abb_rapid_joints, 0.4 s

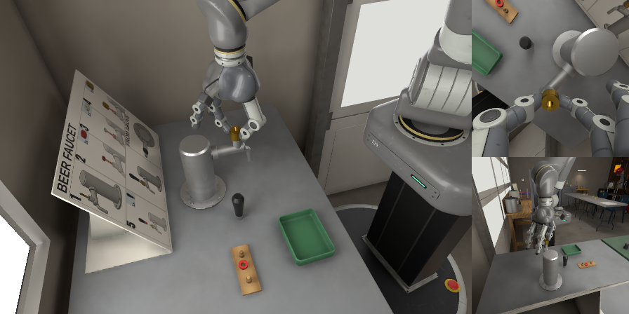R joints -40 26 -79 122 13 66 -14, 433 -194 187, 0 -1 -100, 50 -86 1, 22, tips 0 -24 175, 30 95 176, 0 21 178, -30 94 176. Torso joints 680. Camera 647 355 678, -25 -67 -70, -91 41 -6
MoveAbsJ [-40.3,25.8,-79.2,122.0,12.6,66.2,-14.0], vmax, fine, tool0;
g_MoveTo 22.1;
Set_thumb [0.0,-24.1,175.0];
Set_index [30.3,94.8,176.5];
Set_middle [0.0,21.4,177.6];
Set_ring [-30.3,94.0,175.9];
Set_torso [679.8];

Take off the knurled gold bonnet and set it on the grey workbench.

MoveAbsJ [-44.8,23.5,-84.1,119.6,7.3,71.1,-12.1], vmax, fine, tool0;
g_MoveTo 7.4;
Set_thumb [0.0,3.7,163.1];
Set_index [30.3,94.4,176.6];
Set_middle [0.0,-18.6,156.6];
Set_ring [-30.3,94.0,175.8];
